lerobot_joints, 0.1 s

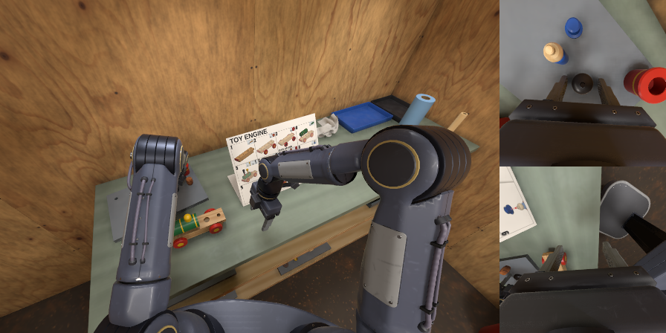R joints -28 42 -2 100 -9 47 94, 417 7 150, -9 15 -98, -87 -50 0, 76. L joints -5 63 -36 71 -11 38 74, 594 395 35, 8 34 -94, 97 -23 0, 58. Torso joints 595. Base. Camera 54 8 770, 69 6 -72, 9 -100 0
{"right_j1.pos": -28.2, "right_j2.pos": 42.5, "right_j3.pos": -2.2, "right_j4.pos": 100.3, "right_j5.pos": -8.9, "right_j6.pos": 47.1, "right_j7.pos": 94.0, "right_grip.pos": 69, "left_j1.pos": -4.6, "left_j2.pos": 63.3, "left_j3.pos": -35.8, "left_j4.pos": 70.8, "left_j5.pos": -10.6, "left_j6.pos": 38.2, "left_j7.pos": 73.7, "left_grip.pos": 53, "t1.pos": 595.1, "forward.pos": 0.0, "left.pos": 0.0, "turn_left.pos": 0.0}

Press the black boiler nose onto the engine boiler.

{"right_j1.pos": -28.2, "right_j2.pos": 42.5, "right_j3.pos": -2.2, "right_j4.pos": 100.3, "right_j5.pos": -8.9, "right_j6.pos": 47.1, "right_j7.pos": 94.0, "right_grip.pos": 69, "left_j1.pos": -4.6, "left_j2.pos": 63.2, "left_j3.pos": -35.8, "left_j4.pos": 71.1, "left_j5.pos": -10.6, "left_j6.pos": 37.9, "left_j7.pos": 73.6, "left_grip.pos": 53, "t1.pos": 595.1, "forward.pos": 0.1, "left.pos": 0.0, "turn_left.pos": 0.0}
